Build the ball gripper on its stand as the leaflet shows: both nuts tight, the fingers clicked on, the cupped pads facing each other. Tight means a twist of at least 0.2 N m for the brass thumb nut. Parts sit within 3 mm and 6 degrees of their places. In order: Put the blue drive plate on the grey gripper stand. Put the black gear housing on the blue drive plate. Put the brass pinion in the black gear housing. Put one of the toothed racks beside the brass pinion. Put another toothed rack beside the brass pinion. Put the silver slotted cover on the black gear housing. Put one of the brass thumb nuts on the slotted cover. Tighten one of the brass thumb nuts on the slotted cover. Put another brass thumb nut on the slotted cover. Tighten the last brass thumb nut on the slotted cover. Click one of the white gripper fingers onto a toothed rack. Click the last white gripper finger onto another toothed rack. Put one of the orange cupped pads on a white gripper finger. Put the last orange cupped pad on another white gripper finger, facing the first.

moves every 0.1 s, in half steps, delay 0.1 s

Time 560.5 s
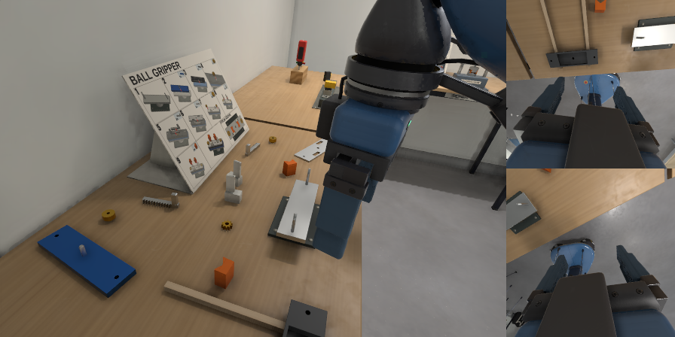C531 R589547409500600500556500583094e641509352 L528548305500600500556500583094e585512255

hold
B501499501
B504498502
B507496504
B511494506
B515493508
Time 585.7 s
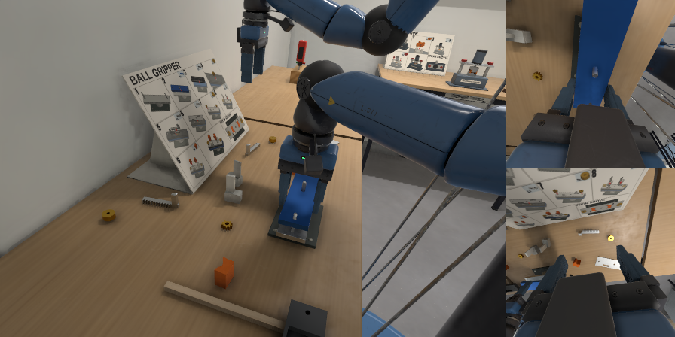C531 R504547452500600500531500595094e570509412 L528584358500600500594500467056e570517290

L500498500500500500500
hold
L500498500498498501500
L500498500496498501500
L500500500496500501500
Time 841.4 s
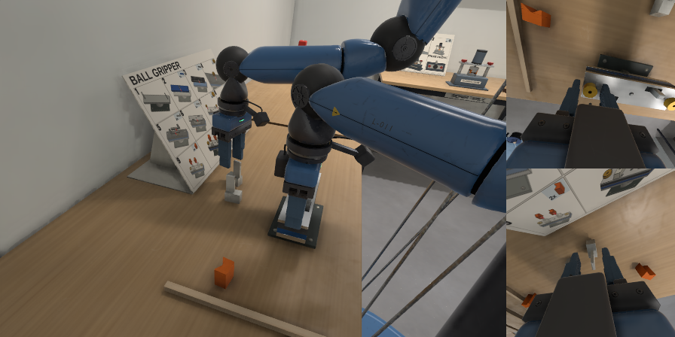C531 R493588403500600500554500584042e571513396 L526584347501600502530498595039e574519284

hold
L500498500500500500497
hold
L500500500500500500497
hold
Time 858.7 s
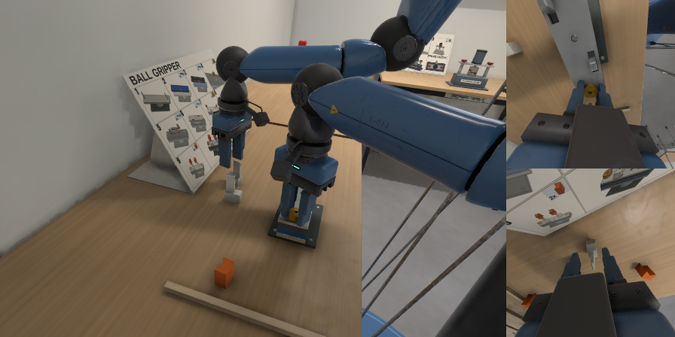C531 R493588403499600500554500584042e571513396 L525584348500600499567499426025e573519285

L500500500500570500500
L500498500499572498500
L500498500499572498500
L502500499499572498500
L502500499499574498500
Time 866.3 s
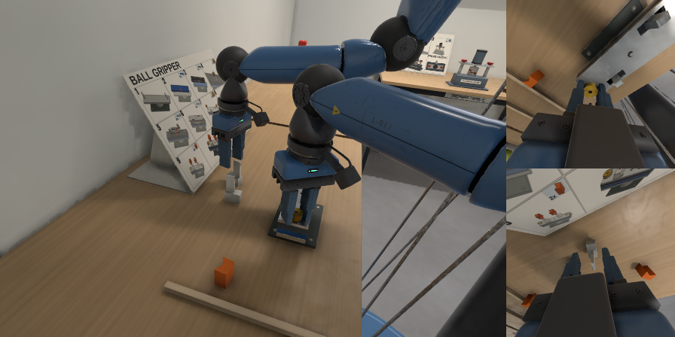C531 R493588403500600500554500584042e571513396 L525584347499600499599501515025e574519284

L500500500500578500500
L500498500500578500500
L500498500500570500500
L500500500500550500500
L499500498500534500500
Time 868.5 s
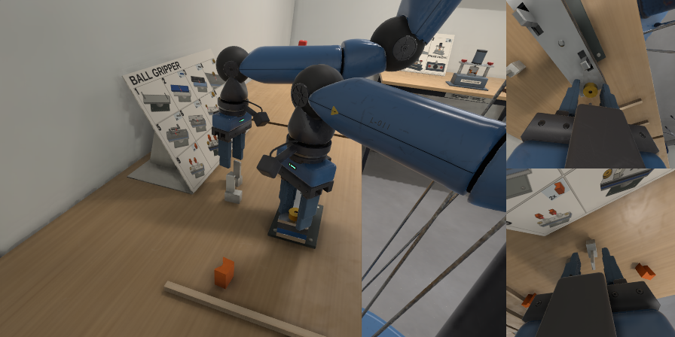C531 R493588403500600500554500584042e571513396 L524584347499600499553500415040e574519285

hold
L500498500500482500500
L500498500500440500500
L501500502501406502500
L501500502499394503500
L502500499499390503500
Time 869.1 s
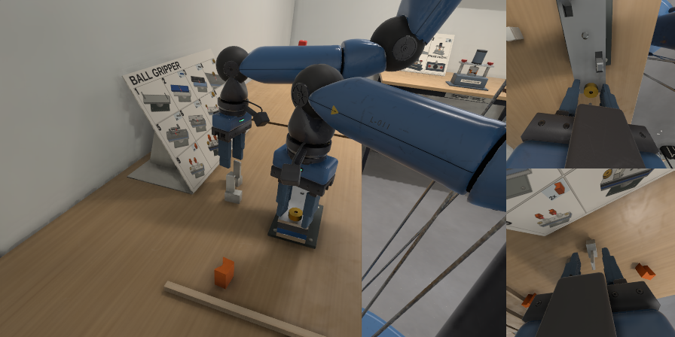C531 R493588403500600500554500584042e571513396 L524584347499600499592500461040e573519285

L500500500501408502500
L500500500500452500500
hold
hold
L503500501500500500500
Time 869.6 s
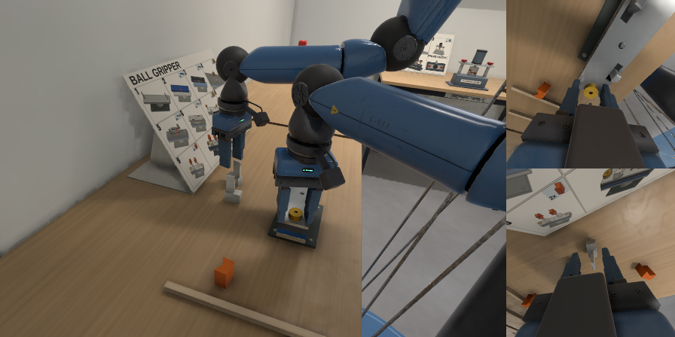C531 R493588403500600500554500584042e571513396 L525584347499600498600501503040e573519285

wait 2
L500498500
hold
L500500500500500500497
hold
L500500500500500500497
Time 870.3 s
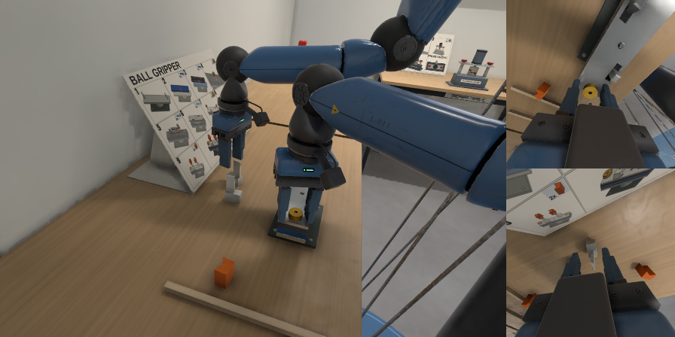C531 R493588403500600500554500584042e571513396 L525584347499600498600501503038e573519285

L500500500500500500497
hold
L500498500500500500497
L500498500500500500497
hold
L500500500500500500497
hold
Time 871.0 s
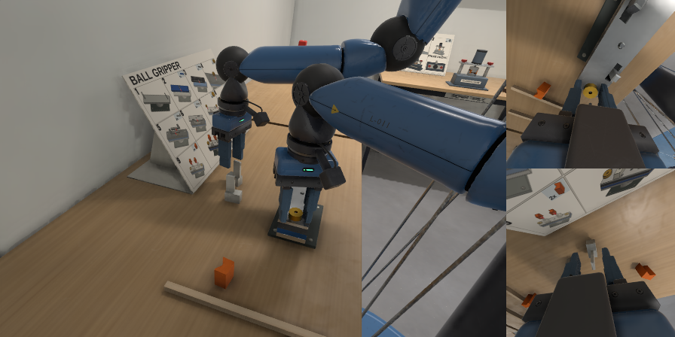C531 R493588403500600500554500584042e571513396 L525584347499600498600501503031e573519285

L500500500500500500497
hold
L500500500500500500497
hold
L500500500500500500497
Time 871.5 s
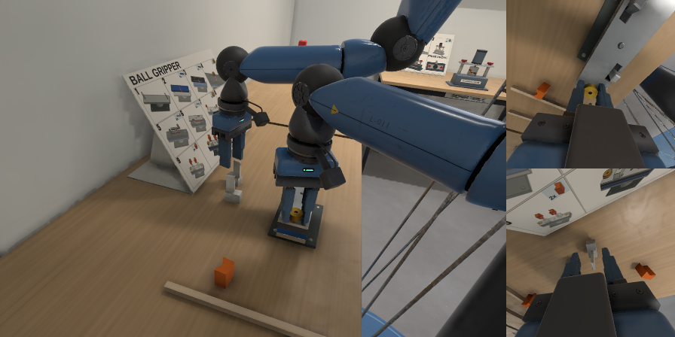C531 R493588403499600500554500584042e571513396 L525584347499600498600501503025e573519285

hold
L500500500500500500497
L500500500500500500497
L500500500500500500497
L500500500500500500497
L500500500500500500497
L500500500500500500497
L500500500500500500497
L500500500500500500497
L500500500500500500497
L500500500500500500497
L500500500500500500497
L500500500500500500497
L500500500500500500497
L500500500500504500497
L500500500500512500497
L500500500500518500500
L499500498500520500500
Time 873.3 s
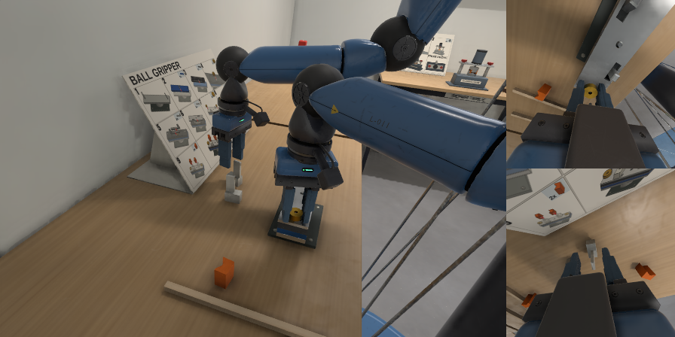C531 R493588403499600500554500584042e571513396 L525584347499600498600501496025e573519285

L499500498500516500500
L500500500500510500500
L500498500500508500500
L500498500500508500500
L500498500500512500500
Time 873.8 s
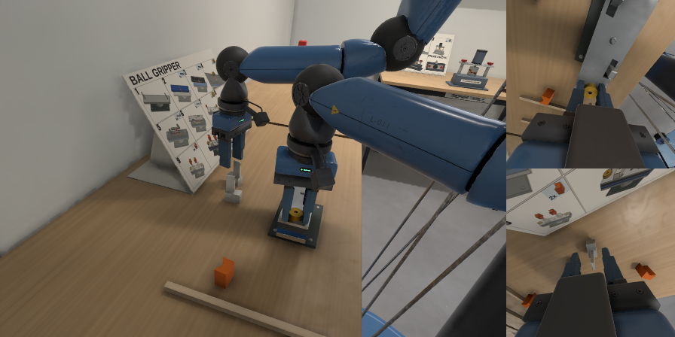C531 R493588403500600500554500584042e571513396 L525584347499600498599500486025e573519285

L500498500500518500500
L500500500500522500500
L500500500500522500500
L500500500500522500500
L500500500500522500500
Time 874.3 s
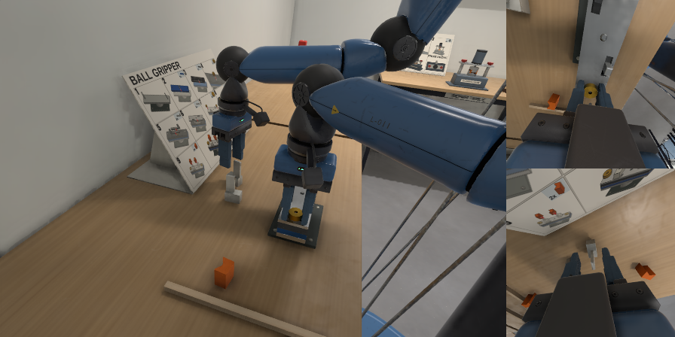C531 R493588403499600500554500584042e571513396 L525584347499600498594500467025e573519285

L500500500500520500500
L500500500500520500500
L500500500500522500500
L499500498500522500500
L500498500500520500500
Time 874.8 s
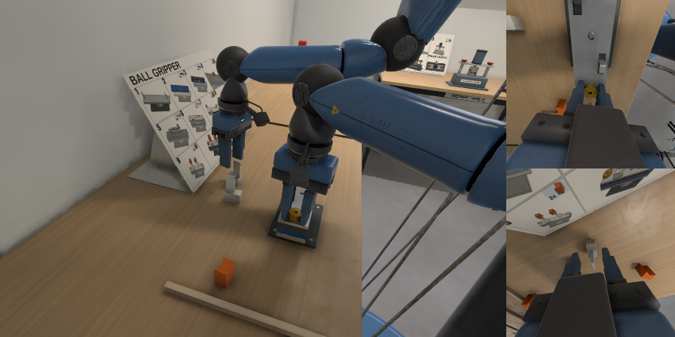C531 R493588403499600500554500584042e571513396 L525584347499600499586500449025e573519285

L500498500500514500500
L500500500500510500500
L500500500500508500500
L502500499500508500500
L502500499500514500500
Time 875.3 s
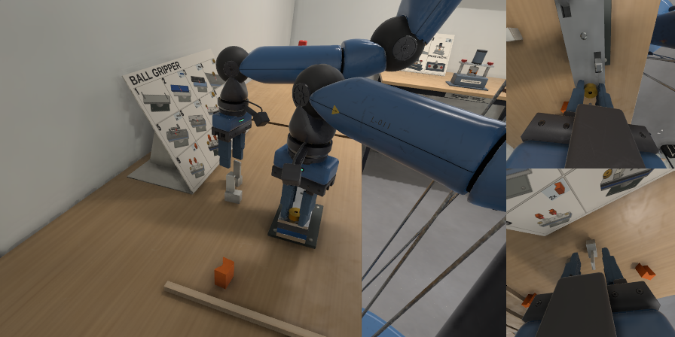C531 R493588403499600500554500584042e571513396 L525584347499600499581500441025e574519284

L502500499500520500500
L500500500500522500500
L500498500500522500500
L500498500500520500500
L500500500499520498500
